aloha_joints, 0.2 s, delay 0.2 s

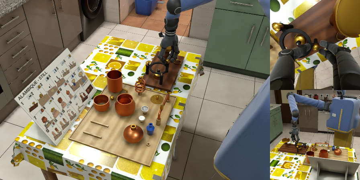R joints 117 40 -125 107 -68 14 -107, 748 -270 110, 0 0 -100, -17 -99 0, 27, tips 0 -25 177, 15 24 178, -15 25 178. Torso joints 581. Base. Camera -27 792 1046, 52 -53 -67, -71 -71 0
[2.035, 0.703, -2.180, 1.873, -1.190, 0.243, -1.866, 0.18, 0.000, -0.025, 0.177, 0.015, 0.024, 0.178, -0.015, 0.025, 0.178, 0.581, 0.000, 0.000, 0.000]

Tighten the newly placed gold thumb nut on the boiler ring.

[2.035, 0.703, -2.180, 1.873, -1.191, 0.243, -1.862, 0.10, 0.000, -0.019, 0.177, 0.015, 0.019, 0.178, -0.015, 0.018, 0.178, 0.581, 0.000, 0.000, 0.000]
